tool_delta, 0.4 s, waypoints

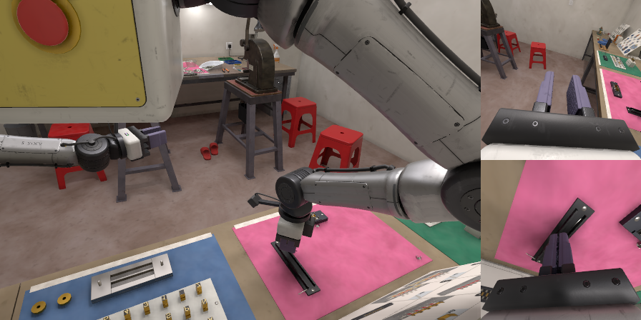R 133 505 459, 0 100 0, 35 0 94, 1. L -219 333 691, 77 0 64, 64 0 -77, 24. Base. Camera 554, 2 51 86, 100 -3 0

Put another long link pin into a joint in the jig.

R490602500500500553503 L500500500 B500500500
